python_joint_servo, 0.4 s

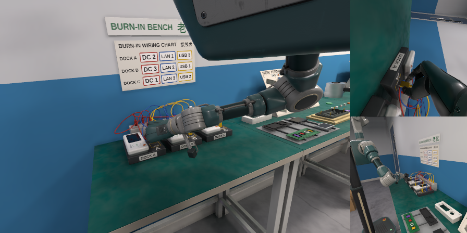R joints 6 43 -47 109 -28 -32 1, 506 -128 58, 78 -33 -53, 41 91 4, 5, tips 15 30 125, 16 57 126, 6 44 64, -10 43 57, -22 42 52. Torso joints 775. Base. Camera -6 211 345, 70 -64 -31, -69 -72 -7
arm.servo_j([0.102, 0.752, -0.826, 1.910, -0.480, -0.554, 0.020])
arm.gripper.move(0.005)
arm.move_thumb(0.015, 0.030, 0.125)
arm.move_index(0.016, 0.057, 0.126)
arm.move_middle(0.006, 0.044, 0.064)
arm.move_ring(-0.010, 0.043, 0.057)
arm.move_little(-0.022, 0.042, 0.052)
torso.move(0.775)
base.move(0.000, 0.000, 0.000)

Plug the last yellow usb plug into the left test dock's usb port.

arm.servo_j([0.102, 0.751, -0.827, 1.906, -0.479, -0.553, 0.021])
arm.gripper.move(0.000)
arm.move_thumb(0.018, 0.048, 0.119)
arm.move_index(0.019, 0.040, 0.119)
arm.move_middle(0.006, 0.045, 0.063)
arm.move_ring(-0.010, 0.043, 0.056)
arm.move_little(-0.022, 0.042, 0.051)
